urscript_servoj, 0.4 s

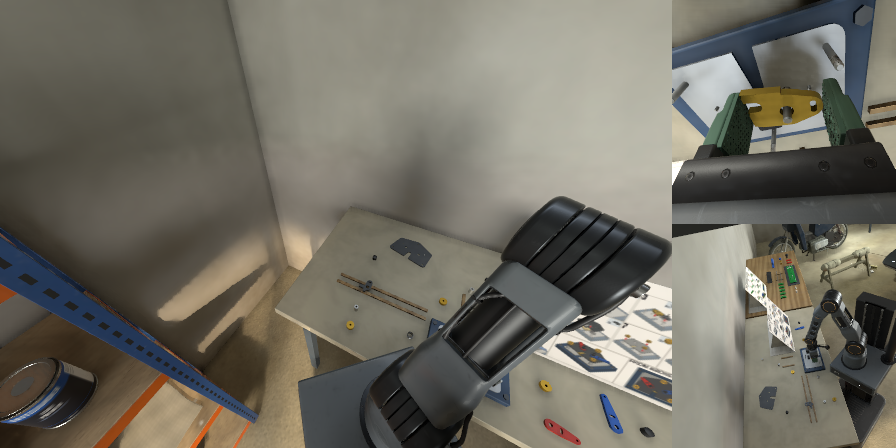R joints 71 22 142 -1 20 156, 144 -252 923, -3 6 -100, 73 69 2, 66. Torso joints 582. Base. Camera 20 145 1615, 71 -19 -68, -26 -97 0
servoj([1.2452, 0.3773, 2.4784, -0.0146, 0.3526, 2.7214])
rq_move(75)
set_torso([0.582])
set_base([0.000, 0.000, 0.0000])

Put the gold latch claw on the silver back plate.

servoj([1.2439, 0.4410, 2.3686, -0.0158, 0.5421, 2.7230])
rq_move(102)
set_base([0.000, 0.000, -0.0001])
